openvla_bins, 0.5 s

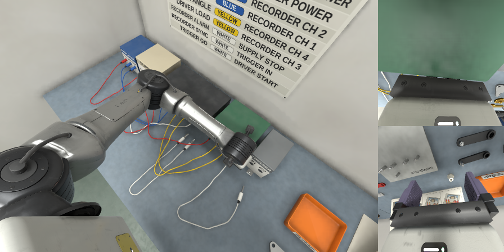R 437 507 357, 0 47 88, -64 -67 36, 94. L 170 123 649, 14 33 93, 71 62 -33, 12. Base. Head 50 62. Camera 1511, 0 -47 -88

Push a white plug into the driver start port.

128 128 128 128 128 128 255 134 122 131 128 128 128 0 128 128 128 128 128
